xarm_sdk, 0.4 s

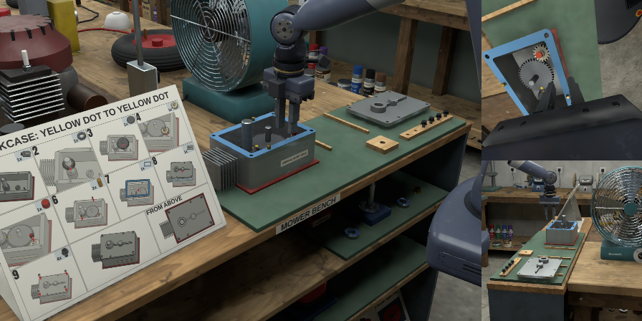R 523 89 140, 1 0 -100, -97 23 -1, 27. Base. Camera -48 1046 653, 52 -71 -48, -81 -59 0
arm.set_servo_cartesian([523.3, 88.6, 139.9, -179.5, 0.0, -103.1])
arm.set_gripper_position(208)
base.move(0.0, 0.0, 0.0)

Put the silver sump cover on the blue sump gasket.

arm.set_servo_cartesian([523.8, 87.8, 142.3, -179.5, 0.0, -103.1])
base.move(0.0, 0.1, 0.0)
